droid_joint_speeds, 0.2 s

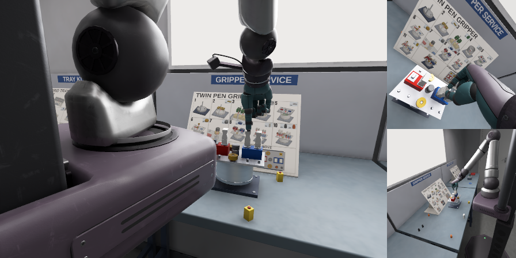R joints 65 23 56 131 16 3 -51, 445 -24 188, 2 0 -100, 95 31 1, 0, tips 15 36 124, 16 57 126, 7 43 74, -10 40 66, -21 39 60. Torso joints 786. Base. Camera -107 -240 311, 78 58 -23, 60 -80 1

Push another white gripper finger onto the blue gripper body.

[-0.01, 0.01, -0.01, 0.00, -0.01, -0.01, 0.00, 1.00, 0.000, 0.012, 0.000, 0.000, 0.017, 0.001, 0.000, 0.000, 0.000, 0.000, 0.000, 0.000, 0.000, 0.000, 0.000, 0.000, 0.000, 0.000, 0.00]
